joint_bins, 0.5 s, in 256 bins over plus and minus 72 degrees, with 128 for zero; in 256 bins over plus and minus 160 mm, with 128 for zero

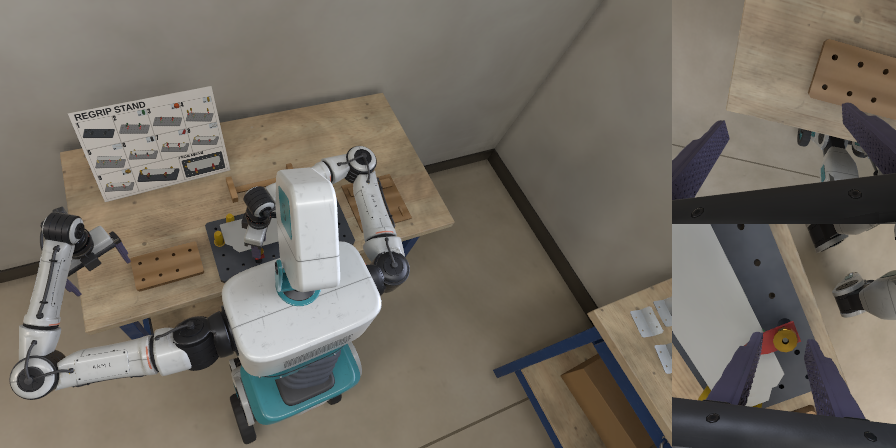R joints 96 14 -87 113 -83 92 44, 323 3 102, 0 0 -100, -83 56 0, 48. L joints 60 81 -35 113 96 -114 52, 354 422 169, 1 0 -100, 35 -94 0, 128. Torso joints 360. Base. Camera -234 197 1328, 39 -32 -87, -40 -90 15

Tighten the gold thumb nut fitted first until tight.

124 127 123 128 122 124 136 95 128 128 128 128 128 128 128 255 128 128 128 128
